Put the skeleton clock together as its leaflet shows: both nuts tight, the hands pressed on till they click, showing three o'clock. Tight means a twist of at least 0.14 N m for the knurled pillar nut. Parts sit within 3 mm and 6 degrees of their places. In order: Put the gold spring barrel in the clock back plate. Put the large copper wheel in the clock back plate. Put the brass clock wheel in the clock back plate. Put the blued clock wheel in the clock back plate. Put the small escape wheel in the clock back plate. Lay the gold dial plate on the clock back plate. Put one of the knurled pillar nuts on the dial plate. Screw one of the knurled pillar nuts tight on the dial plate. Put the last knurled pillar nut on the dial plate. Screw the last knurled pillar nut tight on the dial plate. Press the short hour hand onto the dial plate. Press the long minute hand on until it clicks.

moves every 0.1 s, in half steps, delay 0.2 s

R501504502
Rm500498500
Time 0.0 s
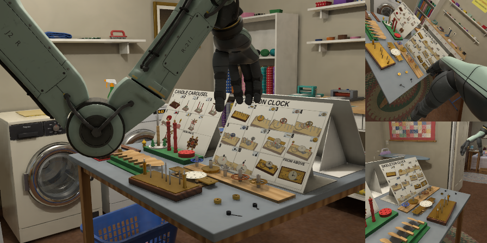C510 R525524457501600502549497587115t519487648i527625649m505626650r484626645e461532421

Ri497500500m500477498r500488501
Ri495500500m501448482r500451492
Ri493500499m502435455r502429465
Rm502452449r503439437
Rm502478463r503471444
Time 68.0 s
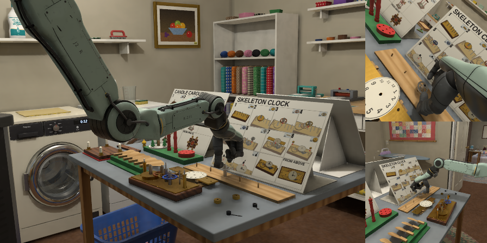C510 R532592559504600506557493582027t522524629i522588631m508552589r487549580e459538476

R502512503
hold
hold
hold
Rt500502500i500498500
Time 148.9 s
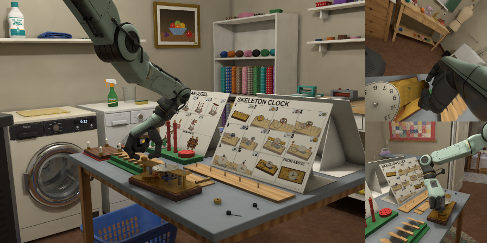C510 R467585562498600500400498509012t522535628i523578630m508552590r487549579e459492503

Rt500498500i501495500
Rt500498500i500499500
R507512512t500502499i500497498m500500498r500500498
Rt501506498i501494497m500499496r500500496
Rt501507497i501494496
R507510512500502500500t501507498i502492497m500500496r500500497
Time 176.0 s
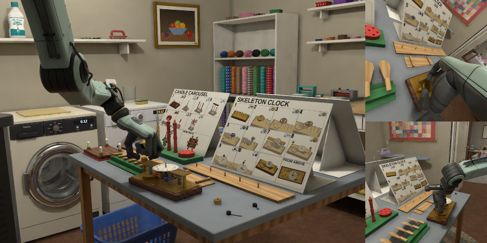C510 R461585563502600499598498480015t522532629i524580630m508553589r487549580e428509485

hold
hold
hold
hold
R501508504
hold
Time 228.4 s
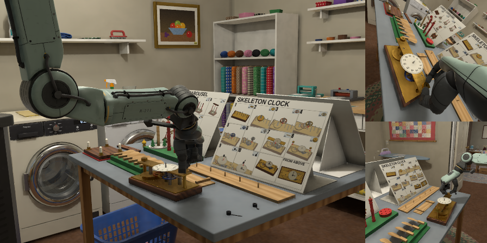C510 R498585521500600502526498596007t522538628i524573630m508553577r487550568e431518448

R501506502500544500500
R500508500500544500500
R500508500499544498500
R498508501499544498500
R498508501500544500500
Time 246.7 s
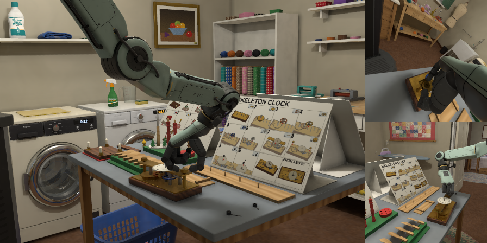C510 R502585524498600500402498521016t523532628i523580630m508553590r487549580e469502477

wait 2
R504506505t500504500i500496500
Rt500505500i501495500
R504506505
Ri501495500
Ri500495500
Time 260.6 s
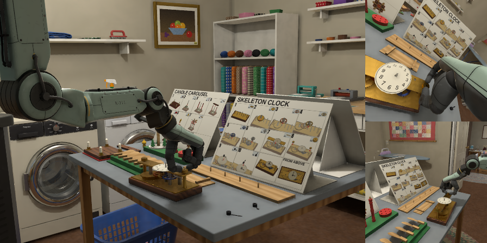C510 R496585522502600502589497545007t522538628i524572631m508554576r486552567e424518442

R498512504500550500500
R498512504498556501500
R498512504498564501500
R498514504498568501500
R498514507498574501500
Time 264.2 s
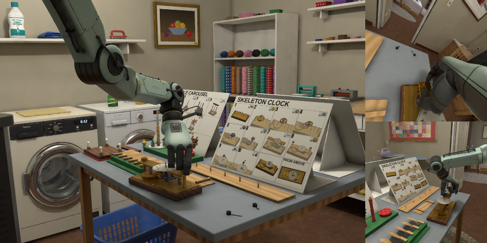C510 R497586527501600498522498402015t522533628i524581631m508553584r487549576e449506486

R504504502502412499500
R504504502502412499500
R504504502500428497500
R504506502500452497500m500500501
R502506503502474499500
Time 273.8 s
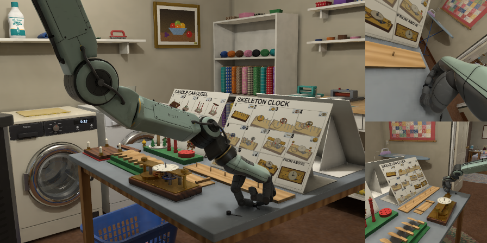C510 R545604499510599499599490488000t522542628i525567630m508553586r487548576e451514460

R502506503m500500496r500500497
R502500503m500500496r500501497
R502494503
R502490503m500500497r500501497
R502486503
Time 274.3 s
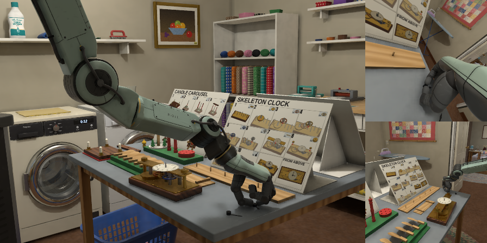C510 R545604499510599499599490488000t522542628i525567631m508553580r487549572e450514460

R502482503m500501498r500501497
R502488503
R502498503
Rr500501499
hold
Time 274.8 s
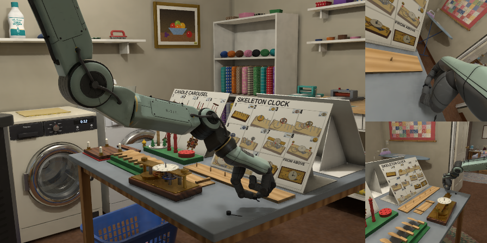C510 R545598499510599500599490488000t522542628i525567631m508553576r487550568e448514458

hold
hold
R501490504
R495476509500498500500
R478468517500496500500
R458466528500494500500
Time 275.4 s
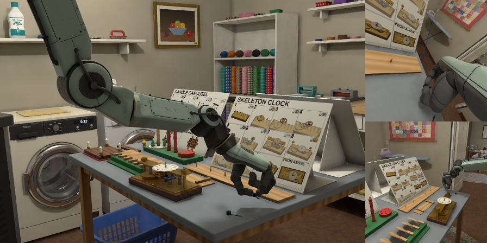C510 R545596500510599500599490488000t522542628i525567631m508554576r487551567e447515458

R438468542500490500500
R423472551498488501500
R414476556498488501500
R413480557498486501500
R411480558500484503500
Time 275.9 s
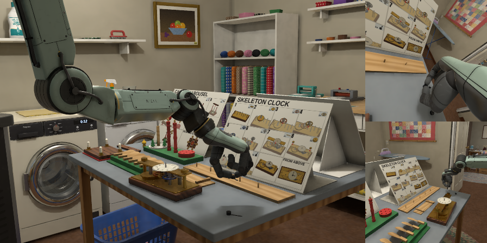C510 R529585510511599500599489497000t522542628i525567631m508554576r487551567e437517454

R409480560501484502500
R410482557501484502500
R410482557500486503500
R411482558500486503500
R413486557500486503500
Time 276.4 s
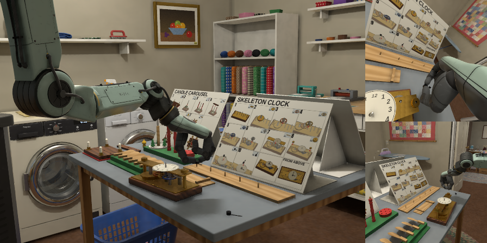C510 R503578525511599501599489511000t522542628i525567631m508554576r487551567e429518449

R422500552500488503500
R435512544500492503500
R460524530
R484530515501496502500
R498526504
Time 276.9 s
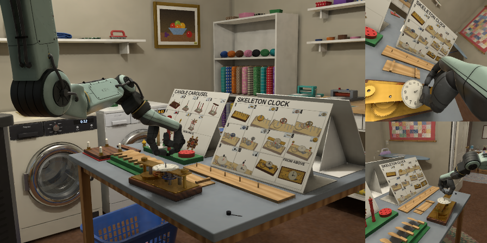C510 R482576538511599502597489521000t522542628i525567631m508554576r487551567e427518449

R501518502
R501512502
R502508503
hold
hold
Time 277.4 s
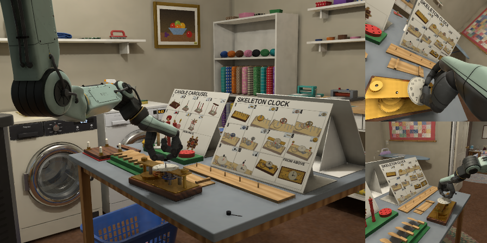C510 R481580539510599503597489522000t522542628i525567631m508554576r487551567e427518450

R501504504500496500500
R499506506500494500500
R501506504500496500500
R502506503
hold
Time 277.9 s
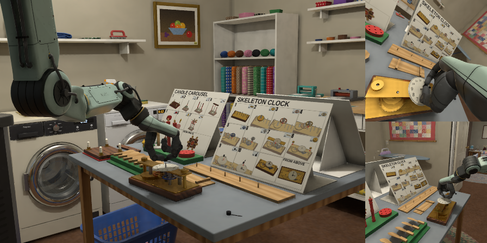C510 R481581539510599503596490525000t522542628i525567631m508554576r487551567e427518450

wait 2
R500508503
R501510504
R501512504
R501512504
R500514503
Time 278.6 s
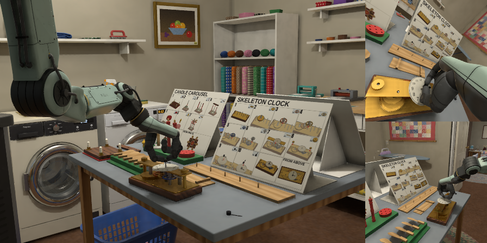C510 R481581540510599503596489525000t522542628i525567631m508554576r487551567e427518450

R500516503
R501516504
R502512506
R499512506
R499510506
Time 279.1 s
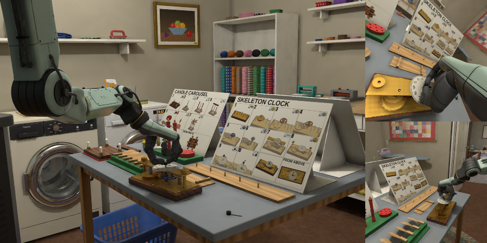C510 R481584540510599503596489525000t521542628i525567631m508554576r487551567e427518450

hold
hold
R501510504
R501514504
R501514504t503506497
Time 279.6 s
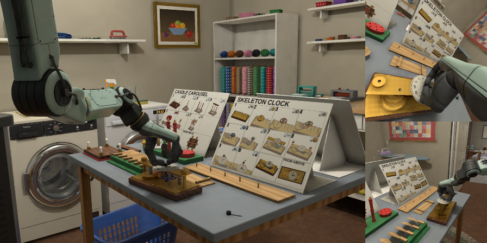C510 R481585540510599503596489525000t521542628i525567631m508554576r487551567e427518450

R499512506
R499514506
R499514506
R499514506498498501500
hold
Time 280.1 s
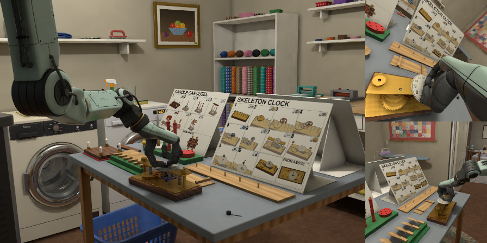C510 R481586539510599503596489525000t521542628i525567630m508554576r487551567e427518450

hold
R499508506
R501504507
R501500507
R501498507
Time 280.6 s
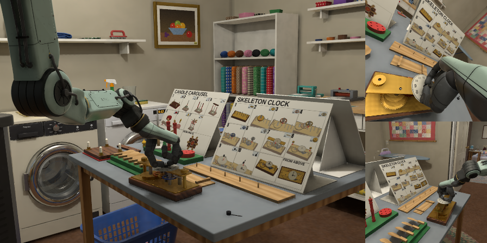C510 R481586539510599503596490526000t522542628i525567630m508554576r487551567e427518450

R501498507
Rt502507498i501493496
hold
hold
Rt501503499i501496498
Rt500500499i500500499
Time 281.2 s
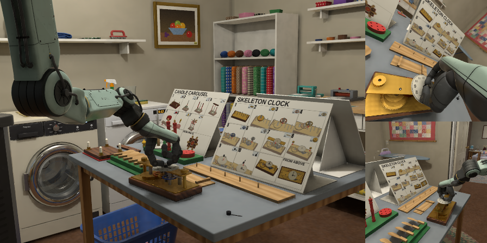C510 R481585539510599503596490526000t522542629i524568631m508554576r487551567e427518450

Rt500499500i500501500
Rt500499500
Rt500498500i499502500
hold
Rt500495500i499507500m500499504r500499504
Rt500493501i499509500m500499508r500498506
Rt500495500m500498509r500499506
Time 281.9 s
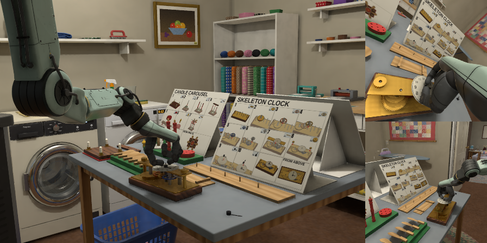C510 R481585540510599503596490526003t522540628i524569631m508554576r487551567e427518451

Rt501498500m500500507r500499507
Rt500501500m500500505r500499506
Rt500501500i500500499m500501504r500499505
Rr500499503
hold
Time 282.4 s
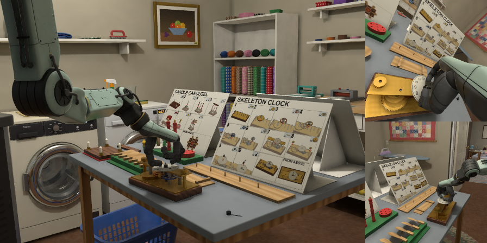C510 R481585540510599503596490526012t522535629i523578631m508552587r487549576e427518451

Rr500500501
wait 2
R500490503
R503474500
R513468487
R526470469
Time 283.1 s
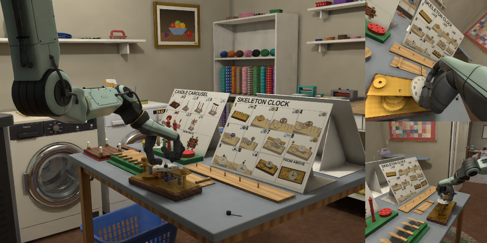C510 R481582540510599503596490526011t522535629i523578630m508553589r487548580e427518450

R544488447
R561508428500502500500
R566522419500504500500
R563526419500512500500
R553526432499534498500
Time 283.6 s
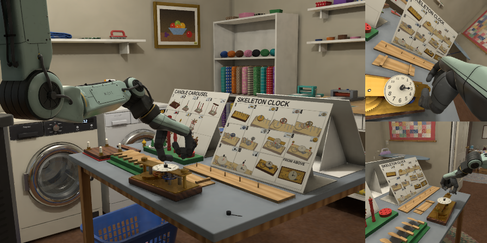C510 R492578525509600503596490525011t522535629i523578630m508553589r487548580e425518442

R544524447499556498500
R539520456498566497500
R536520458498568497500
R535518464499566498500
R532516467497566500500
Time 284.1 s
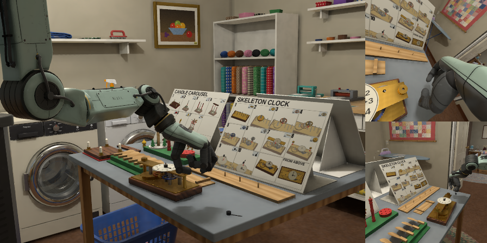C510 R505583509510600499598490482011t522535629i523578630m508553589r487548580e425518443

R532516467497568500500
R532518467497568500500
R532520467497566500500
R531522468497566500500
R532526467497568500500
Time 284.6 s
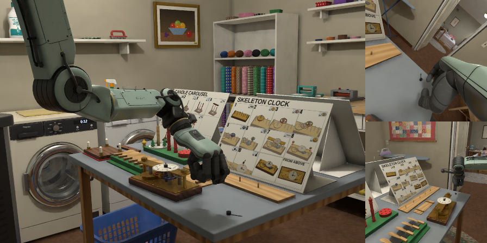C510 R514587499507600494568490427011t522535629i523578630m508553589r487548580e436517457

R535532467497566500500
R532538472498554501500
R523540481500542500500
R514534492500524500500
R506526501498508501500
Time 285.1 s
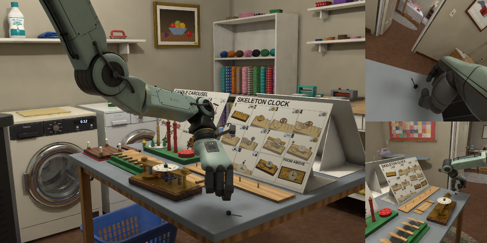C510 R523595490502600490516490402011t522535629i523578630m508553589r487548580e454510470

R504516505
hold
R504508505
hold
R507510505
R516520507
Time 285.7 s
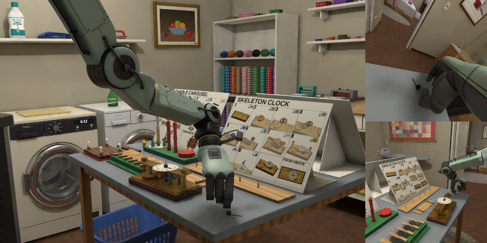C510 R524598489501599490509490401011t522535629i523578630m508553589r487548580e461507474

R525530508
R523536507502500499500
R518534506
R511528507
R508522507
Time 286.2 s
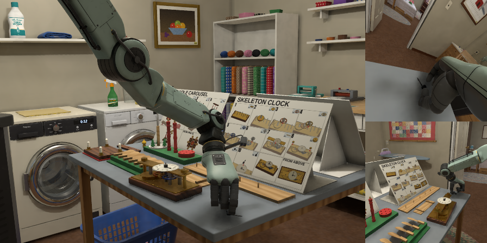C510 R527603489502600490509490401011t522535629i523578630m508553589r487548580e466503478

hold
hold
Rt500501500i500499500
R506512508t500504500i500495500
hold
Ri500495500
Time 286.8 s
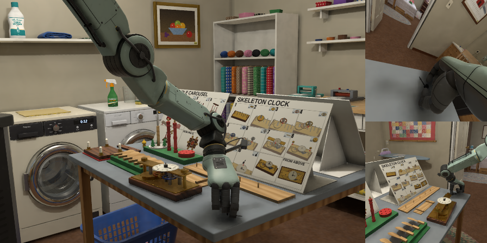C510 R527604489502600491509490401011t522536628i523578630m508553589r487548580e469500480

Rt500502500i500495500
Ri500495500
Rt500501500i501495500
Rt500503500i501495500
Rt500499500i500499500
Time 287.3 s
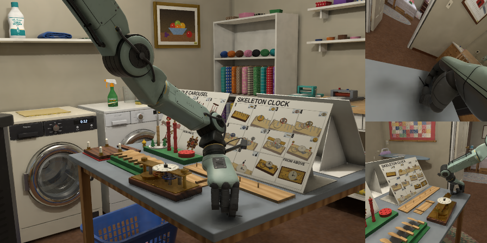C510 R527604489502600491509490401002t522540629i524570631m508553589r487548580e469500480

Rt500502499i500498499m500500499r500500499
Rt501504497i501496497m500500496r500500496
Rt501506497i501495497
Rm500500496r500500496
Rt501507498i501494498m500500496r500500497
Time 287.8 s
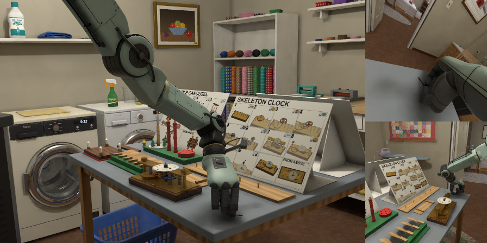C510 R527604489502600491509490401000t522541628i525567630m508553587r487548577e469500480

Rm500500496r500500497
Rt501504499i501496499m500500496r500500497
R508512507t501502499i500498499m500500496r500501497
R508508507
R508504507r500501498
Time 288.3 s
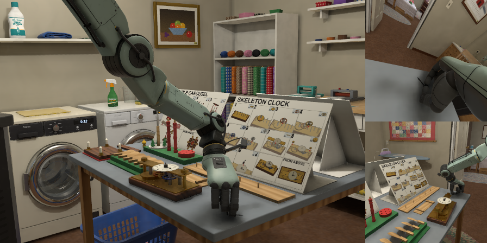C510 R527604489502600491509490401000t522541628i525567631m508553581r487549572e469500480

R506498508t500503499r500501499
R505492506
R505486506
R502486503498502501500t501504499i501497499m500500501r500500501
R504494505i501496498
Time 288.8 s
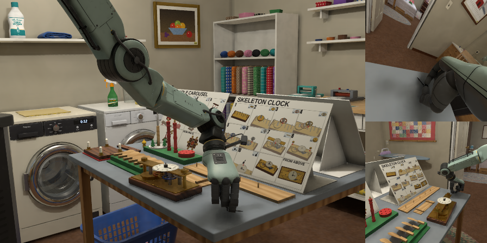C510 R527601490502600491509490401000t522541628i525567631m508553579r487550570e466503478

Rt501505498m500501499r500501499
R507508505m500501498r500501498
Rt500504498
R507506505i500497499
R504492505499498498500m500499501r500500501
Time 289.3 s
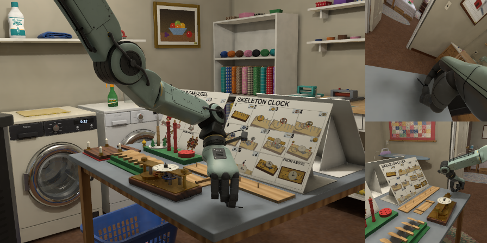C510 R527598489501600490509490401000t522541629i525567631m508554578r487551569e464504476

R502474506499494498500m500499502
R499456508500488500500t501504499i500496498
R491442515498482501500
R477432529498476501500t502505498i501495497m500501499r500500499
R463430547500468500500t501506497i501494497m500501498
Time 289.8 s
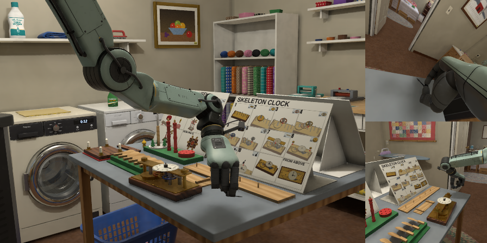C510 R527589490503599490515490402000t522542629i524568631m508553579r487551570e459508473

R447448565500462500500t501507497i501493497m500501497r500500498
R437470578498460501500
R432492585498458501500i501493496r500501499
R431504583498456501500
R431508586500456503500
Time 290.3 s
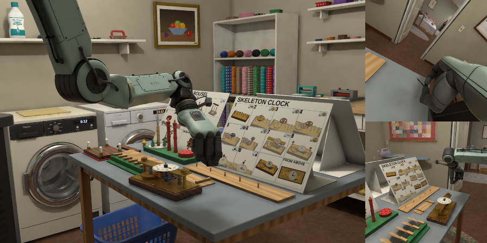C510 R512574506506599491547489412000t522542629i524567631m508554576r487551568e444513468

R429508587501456502500
R428508589501458502500
R430510589501462502500
R438514583501468502500
R447518571501476502500
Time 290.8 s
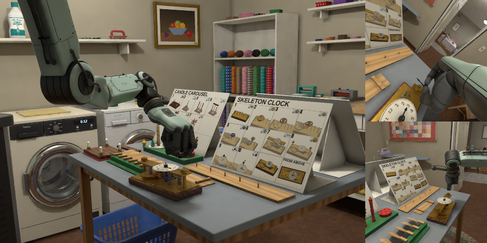C510 R492574529509599493578489438000t522542629i525567631m508554576r487552568e435514469

R466524547501484502500
R484528525501490502500
R496526511
R501520504t502505497i501495497
Rt501504498i500497498
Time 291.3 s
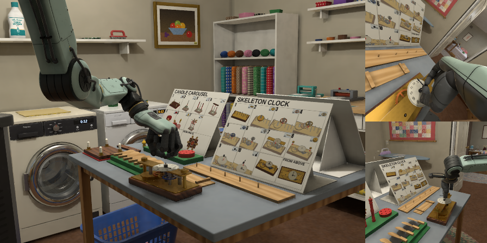C510 R481579542510599495587489453000t522542629i525567631m508554576r487552568e433513474

R501508504m500500502r500499501
Rr500499502
Rm500499503
hold
hold
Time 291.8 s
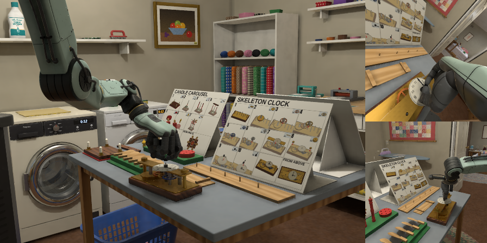C510 R481580542510599495587489453000t523541629i525567631m508554578r487551569e433513475

R502508503
R501510502r500499501
R501510502
R502510503
R502512503
R501512504
